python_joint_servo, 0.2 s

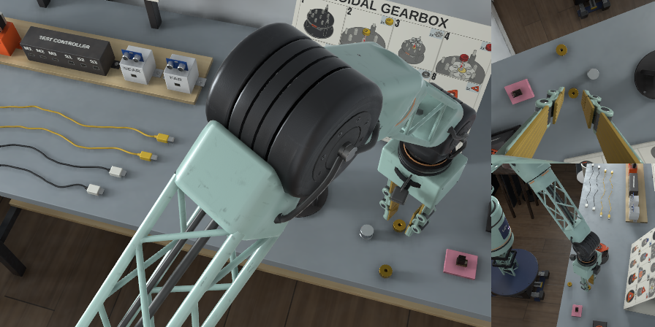R joints 29 48 95 0 37 -1, 761 -405 57, 0 0 -100, 46 89 0, 40. Torso joints 165. Camera 158 -328 1204, 48 19 -86, 29 -96 -6
arm.servo_j([0.506, 0.841, 1.650, -0.001, 0.648, -0.023])
arm.gripper.move(0.040)
torso.move(0.165)

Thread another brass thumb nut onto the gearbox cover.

arm.servo_j([0.505, 0.849, 1.654, 0.000, 0.636, -0.189])
